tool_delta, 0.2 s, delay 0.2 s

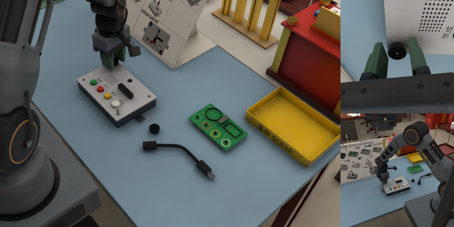R -131 731 841, 0 100 0, -60 0 -80, 36. Base. Camera 787, 3 75 66, 100 -4 0

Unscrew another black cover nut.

R500500500500499588500 B500500500
